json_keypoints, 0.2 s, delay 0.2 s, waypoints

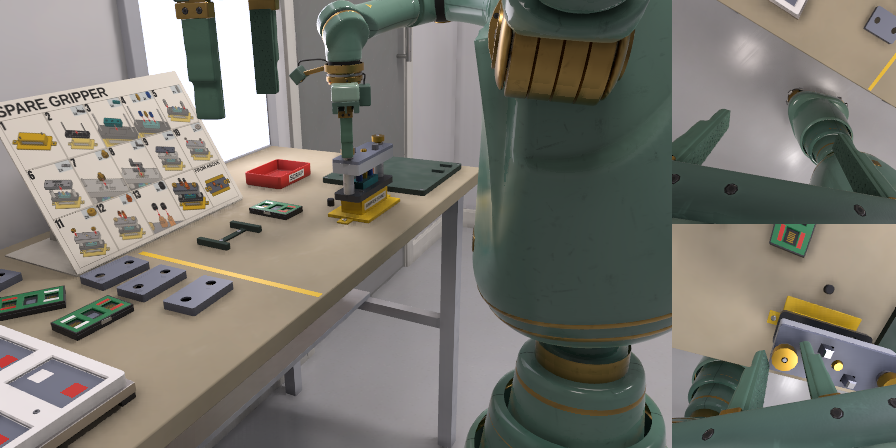R 400 -250 127, 0 0 -100, 26 -97 0, 34. L 338 334 323, 0 0 -100, 0 -100 0, 110. Base. Camera 118 826 400, 26 -90 -35, -96 -26 -4
{"right": {"points": [400.4, -249.9, 246.8, 393.3, -223.7, 126.8, 407.3, -276.2, 126.8]}, "left": {"points": [337.7, 334.2, 442.9, 337.8, 269.2, 322.9, 337.7, 399.2, 322.9]}, "base": [0.0, 0.0, 0.000]}

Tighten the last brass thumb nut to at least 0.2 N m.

{"right": {"points": [400.6, -250.1, 247.2, 395.9, -232.6, 127.2, 405.2, -267.6, 127.2]}, "left": {"points": [337.9, 334.3, 442.9, 338.0, 269.3, 322.9, 337.9, 399.3, 323.0]}, "base": [0.1, 0.1, 0.001]}
